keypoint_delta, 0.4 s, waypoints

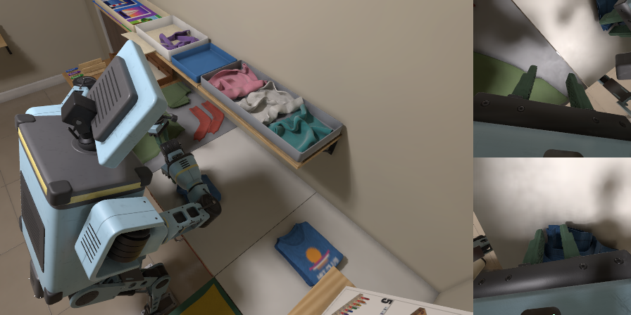R -246 1041 768, 0 100 0, 64 0 77, 27. L -321 949 918, 11 98 -13, -27 -10 -96, 50. Base. Camera 1831, 3 75 66, 100 -3 0

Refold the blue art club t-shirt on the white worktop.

R502465497497500497503500503 L500500500500500500500500500 B500500500
